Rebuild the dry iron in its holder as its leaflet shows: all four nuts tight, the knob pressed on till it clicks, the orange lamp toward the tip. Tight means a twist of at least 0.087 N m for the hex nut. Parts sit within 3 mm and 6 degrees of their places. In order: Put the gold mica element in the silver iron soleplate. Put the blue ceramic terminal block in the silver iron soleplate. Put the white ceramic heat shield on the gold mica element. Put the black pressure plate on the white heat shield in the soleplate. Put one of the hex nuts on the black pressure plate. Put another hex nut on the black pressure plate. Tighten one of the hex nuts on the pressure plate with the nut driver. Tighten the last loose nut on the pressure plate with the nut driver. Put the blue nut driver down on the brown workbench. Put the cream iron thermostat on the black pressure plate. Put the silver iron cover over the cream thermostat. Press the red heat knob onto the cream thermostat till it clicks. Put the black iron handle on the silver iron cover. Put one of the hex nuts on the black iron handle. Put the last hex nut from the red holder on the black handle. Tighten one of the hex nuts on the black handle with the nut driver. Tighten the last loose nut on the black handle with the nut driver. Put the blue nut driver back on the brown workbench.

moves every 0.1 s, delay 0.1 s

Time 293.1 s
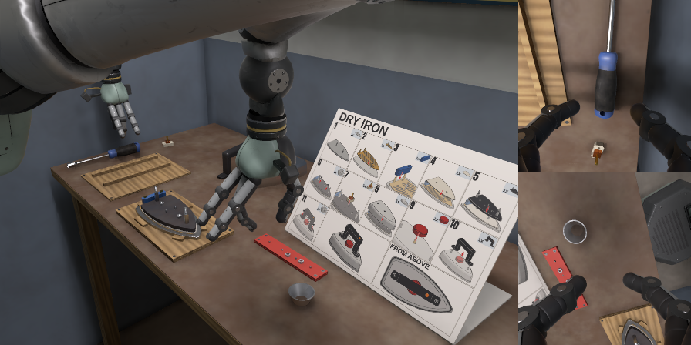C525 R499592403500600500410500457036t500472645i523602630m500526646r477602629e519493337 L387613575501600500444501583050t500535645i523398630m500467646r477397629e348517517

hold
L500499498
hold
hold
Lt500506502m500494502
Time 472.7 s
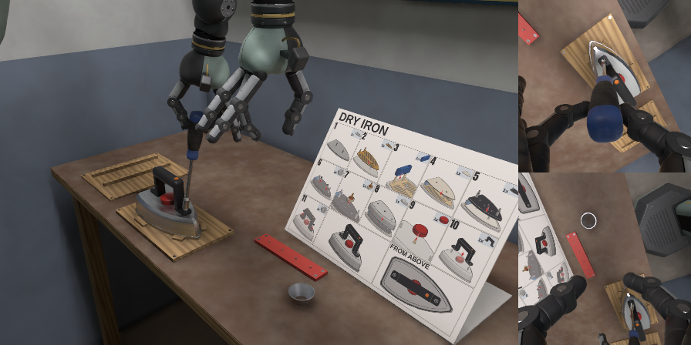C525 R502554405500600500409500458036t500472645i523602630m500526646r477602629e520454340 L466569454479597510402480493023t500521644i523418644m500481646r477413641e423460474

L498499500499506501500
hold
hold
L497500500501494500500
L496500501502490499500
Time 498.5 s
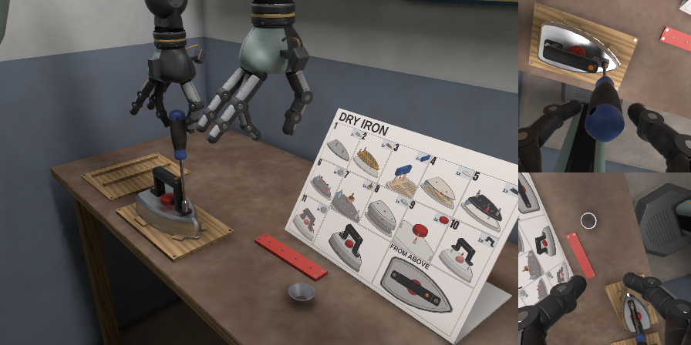C525 R502554405500600500409500458036t500472645i523602630m500526646r477602629e520454340 L456569459500600500587500451046t500533645i523398630m500469647r477397629e406454494

L498499500500445500500
L499499499500445500500
L499499500500445500500
L499499500501444500500e499513504
L498500500500445500500
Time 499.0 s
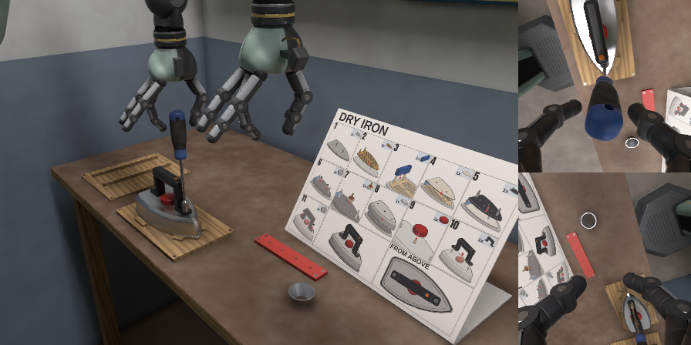C525 R502554405500600500409500458036t500472645i523602630m500526646r477602629e520454340 L456569459500600500586500551046t500533645i523398630m500469647r477397629e404463498

L498500500500446500500e499511502
L498500500500445500500e502502498
L498499499500444500500
L498499499500445500500e501499499
L498500500500444500500e501499499
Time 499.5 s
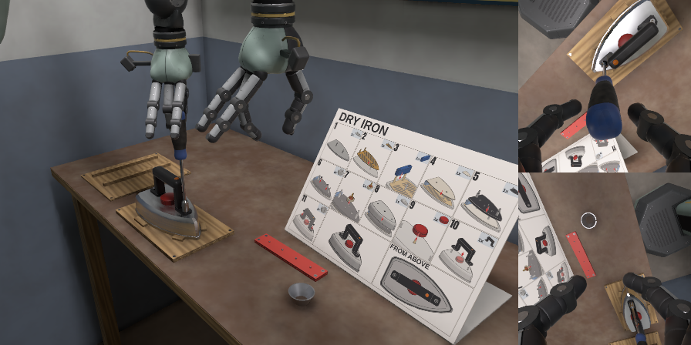C525 R502554405500600500409500458036t500472645i523602630m500526646r477602629e520454340 L456569458500600500499500600046t500533645i523398630m500469647r477397629e403467500

L499499500500445500500e502501498
L498499500500445500500e502501498
L498499500500446500500e502499498
L498499500500445500500e502499498
L498499499500445500500
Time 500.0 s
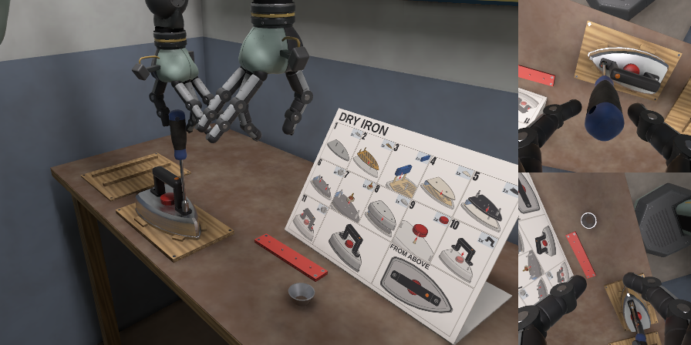C525 R502554405500600500409500458036t500472645i523602630m500526646r477602629e520454340 L456569458500600500413500549046t500533645i523398630m500469647r477397629e403466499

L498499499500445500500e501502499
L498500500500444500500e501500499
L499499500500457499500
L498500500500479499500
hold
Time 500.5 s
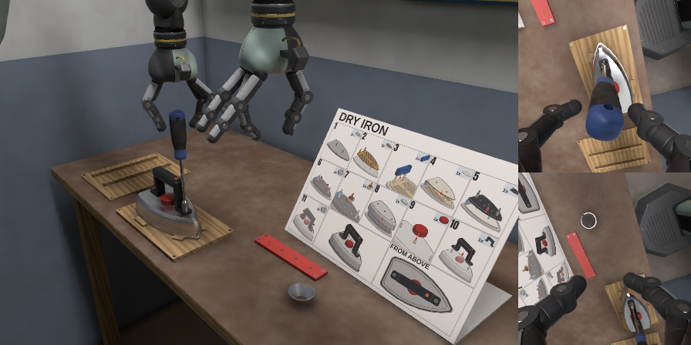C525 R502554405500600500409500458036t500472645i523602630m500526646r477602629e520454340 L456569458500600500407500462046t500533645i523398630m500469647r477397629e403468500

L499499500
Lt500496500m500504500
Lt500493500m500507500
Lt500490500m500510500
Lt500488500m500511500
L498499500t500496499m500505499
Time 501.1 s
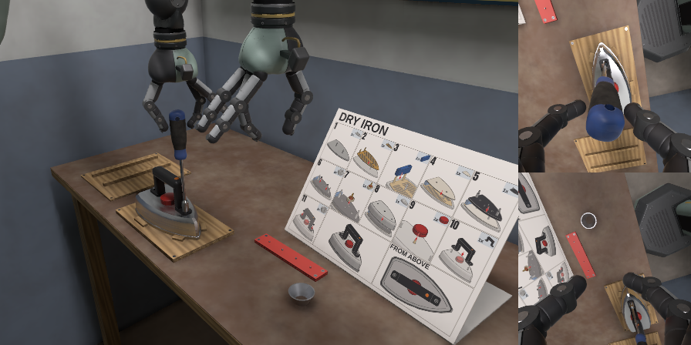C525 R502554405500600500409500458036t500472645i523602630m500526646r477602629e520454340 L456569458500600500408500461035t500527645i523398630m500475647r477397629e403468500

Lt500488496i500503503m500519493r500504503
Lt500479491i500506505m500534483r500506505
Lt500472487m500541476r500506505
L499499500500512500500i500506505m500540477r500506505
L498499499500535500500t500472487i500506505m500541477r500506505e504490495
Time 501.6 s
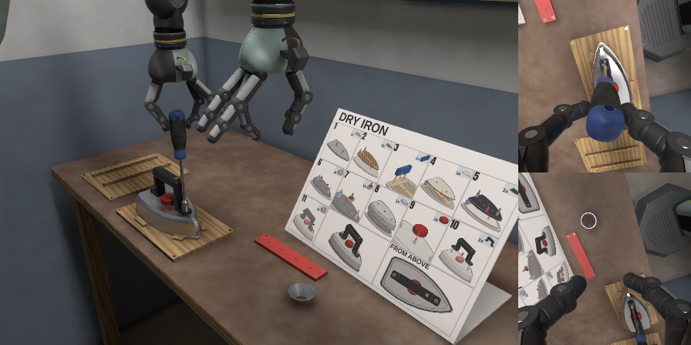C525 R502554405500600500409500458036t500472645i523602630m500526646r477602629e520454340 L456569459500600500408500461026t500523644i523403634m500479646r477402633e403468500

L498498499500550500500i500507505r500507505
L498499500500555500500r500507504
L498499500500555500500r500506504e504485494
L498499500500555500500i500504502r500507504
L498499500500555500500i500505503r500507504
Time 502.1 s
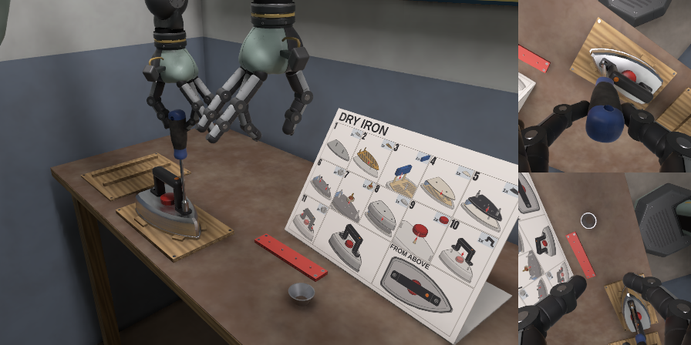C525 R502554405500600500409500458036t500472645i523602630m500526646r477602629e520454340 L456569458500600500411500545026t500523644i523411640m500479646r477412640e404462497

L499498500500555500500e505485491
L499498500500555500500i500505503r500504502
L498498500500555500500e505482489
L498498500500556500500
L498498500500556500500r500502501
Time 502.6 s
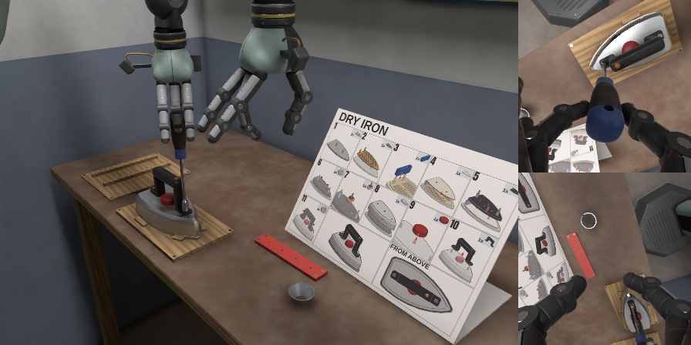C525 R502554405500600500409500458036t500472645i523602630m500526646r477602629e520454340 L456569459500600500494500600026t500523644i523417643m500479646r477419644e406453493

L499499500500555500500
L498499500500554500500e505484487
L498499500500555499500
L498499500500555499500e502495495
L498499499500555500500e501501500
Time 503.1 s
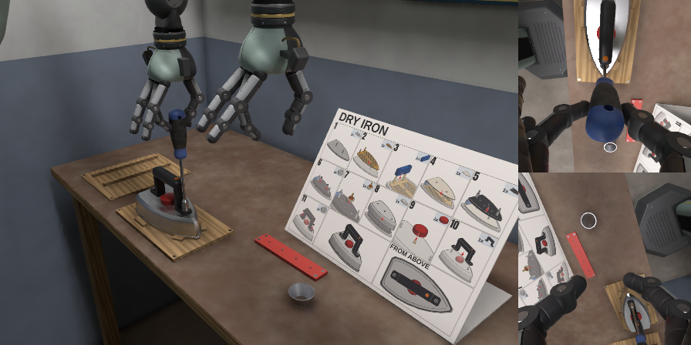C525 R502554405500600500409500458036t500472645i523602630m500526646r477602629e520454340 L456569459500600500584500554026t500522644i523418644m500479646r477421645e408445487

L498499500500555500500e501501500
L499499500500555500500e501499498
L499499500500555500500e501499498
L499499500500555499500e500502501
L499499500500555499500e500500500
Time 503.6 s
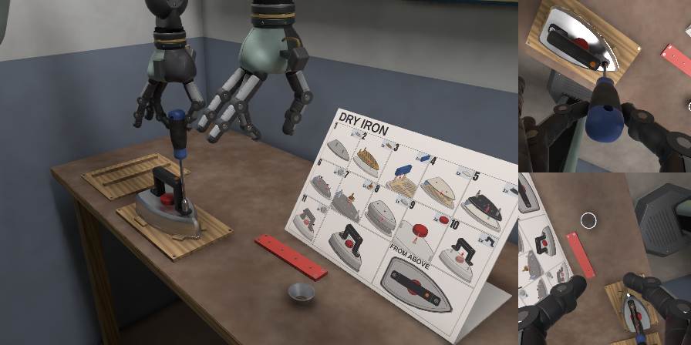C525 R502554405500600500409500458036t500472645i523602630m500526646r477602629e520454340 L456569459500600500589500455026t500522644i523418644m500479646r477421645e409444486

L498498500500555500500e500500500
L498499500500556500500e501502500
L499499500500555500500e501501500
L498499500500555500500
L498499499500555500500
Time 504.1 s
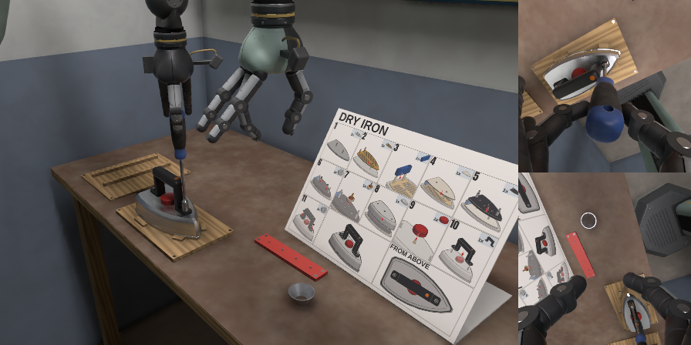C525 R502554405500600500409500458036t500472645i523602630m500526646r477602629e520454340 L456569459499600500506500400026t500522644i523418644m500479646r477421645e409444486

L499499498500555500500
L498499499500542500500
L498499500500521500500
hold
hold
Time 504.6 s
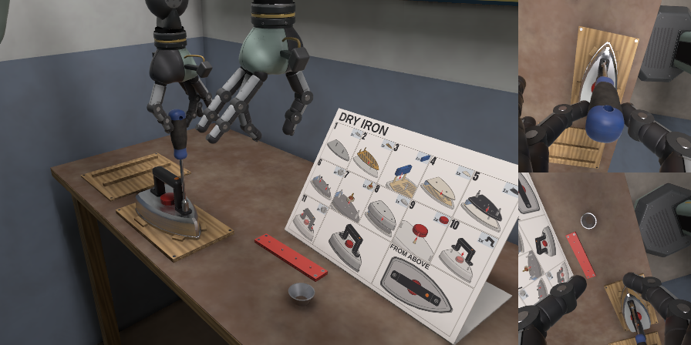C525 R502554405500600500409500458036t500472645i523602630m500526646r477602629e520454340 L456569458499600501432500427026t500522644i523418644m500479646r477421645e411439480

hold
Lt500485495m500523491
Lt500501500m500501500
Lm500499500
hold
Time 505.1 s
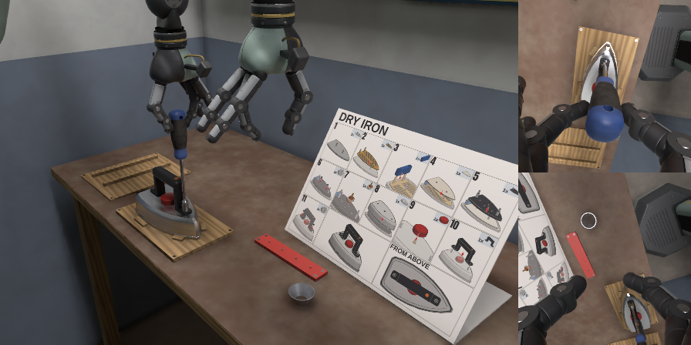C525 R502554405500600500409500458036t500472645i523602630m500526646r477602629e520454340 L456569459499600500432500427029t500524645i523418644m500478647r477421645e411439480

Lt500500499
Lt500501500m500500499
Lt500505500i500499499m500496500r500498499
Lt500509500i500489493m500492500r500488493
Li500485490r500486492
Lt500504500i500484489r500487492
Li500489492m500498500r500488491
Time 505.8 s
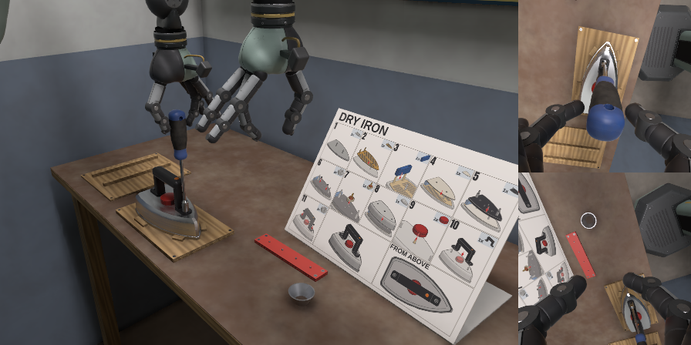C525 R502554405500600500409500458036t500472645i523602630m500526646r477602629e520454340 L456569459499600500432500427043t500531645i523410639m500471646r477412640e411439480

Li500493494r500490492
L498499500500488499500
L498499500500466499500
L498499500499450500500r500498498
L499499500499445500500i500498498
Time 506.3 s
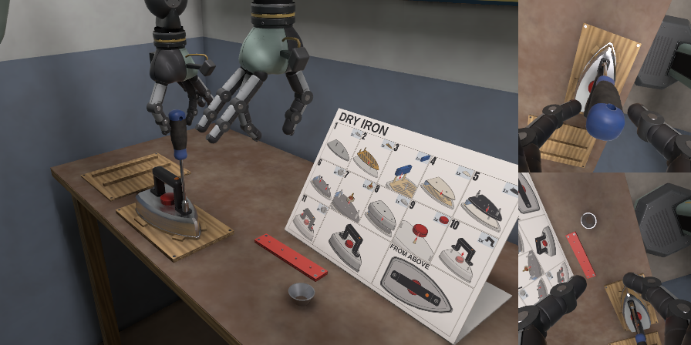C525 R502554405500600500409500458036t500472645i523602630m500526646r477602629e520454340 L456569459500600500451500413046t500533644i523401633m500469646r477399630e410441483

L499500500500445500500e497514511
L498500499501445500500
L498499498500445500500i500497498
L499499499500446500500
L499499501500444500500i500496496
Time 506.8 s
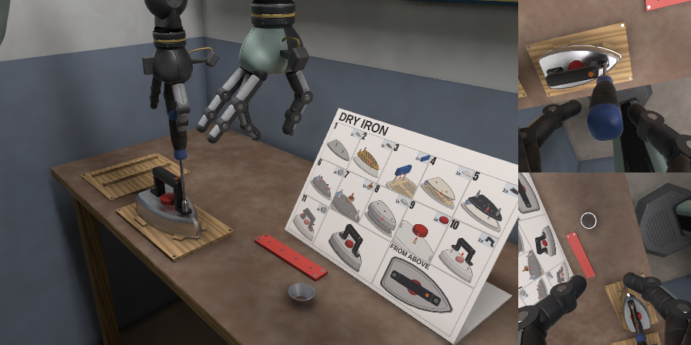C525 R502554405500600500409500458036t500472645i523602630m500526646r477602629e520454340 L456569458500600499550499414046t500533644i523402634m500469646r477398629e407449490

L498499500500444500500i500496497
L498499500500445500500e498514507
L498499500500446500500
L498499499501446500500
L498500499500445500500
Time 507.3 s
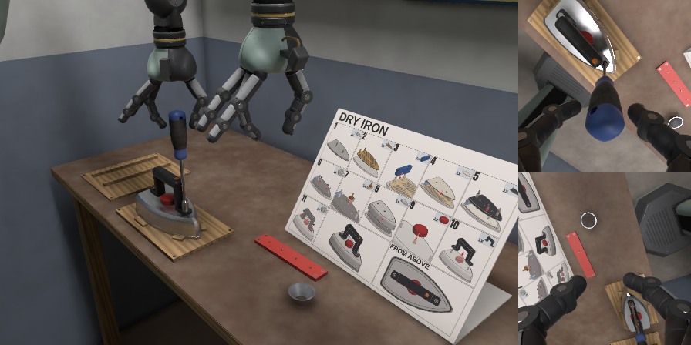C525 R502554405500600500409500458036t500472645i523602630m500526646r477602629e520453340 L456569459500600499600500501046t500533644i523398629m500469646r477397629e405457496

L499500500500444500500
L499500500500445500500e499512503
L499499500500445500500
L499499499500445500500
L498499500500445500500e500504501
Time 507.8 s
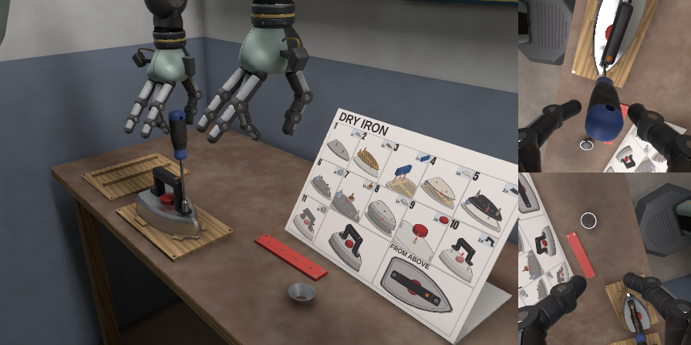C525 R502554405500600500409500458036t500472645i523602630m500526646r477602629e520454340 L456569458501600500549500587046t500533644i523398629m500469646r477397629e403465499

L498499500500445500500e502500498
L498499500500445500500e501498499
L498500500500444500500e502501498
L499499500500444500500e502500498
L499500499500445500500e501501500
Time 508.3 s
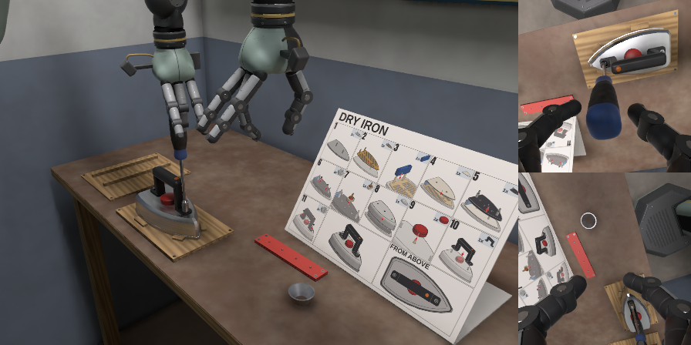C525 R502554405500600500409500458036t500472645i523602630m500526646r477602629e520454340 L456569459500600500449500586046t500533644i523398629m500469646r477397629e403466499

L499499500500445500500e500505501
L499499500500446500500e502500498
L498500500500445500500e501501499
L498498499500445500500
L498499499500457500500
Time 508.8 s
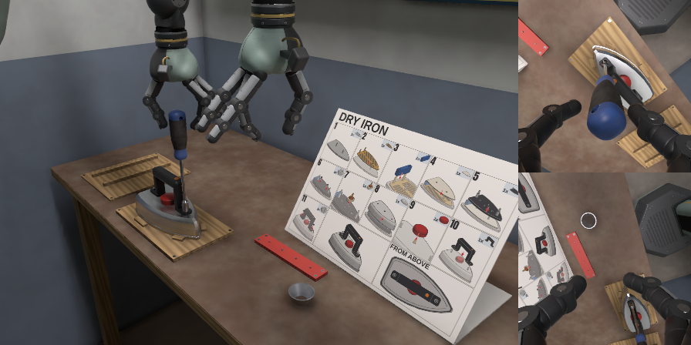C525 R502554405500600500409500458036t500472645i523602630m500526646r477602629e520454340 L456569459499600500400499500046t500533644i523398629m500469646r477397629e404467499

L498499501500480499500
hold
L499499500500500500500
L499499499t500497500m500503500
Lt500494500m500507500
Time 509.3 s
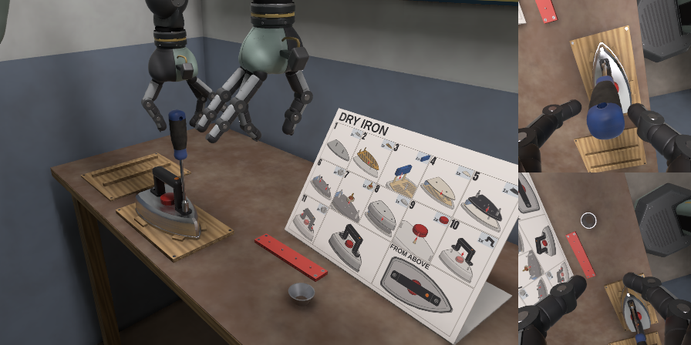C525 R501554405500600500409500458036t500472645i523602630m500526646r477602629e520454340 L456569459500600500408500461046t500533644i523398629m500469646r477397629e403470500

Lt500491500m500510500
Lt500489500m500511500
Lt500495500m500504500
Lt500493498i500502502m500512496r500502502
Lt500483493i500506505m500529487r500505504
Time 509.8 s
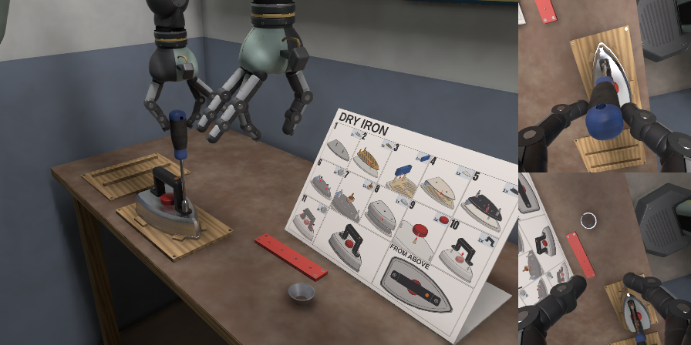C525 R502554405500600500409500458036t500472645i523602630m500526646r477602629e520454340 L456569459499600500408500461031t500525645i523398629m500477647r477397629e403470500

Lt500473488m500541477r500506505
L499499500500512500500t500474488i500506505r500506505
L498499499500534500500t500472487i500506505m500541477r500506505e502490498
L498499499500549500500i500507505r500507505
L498499500500553500500t500473488i500507505r500507505e503486496
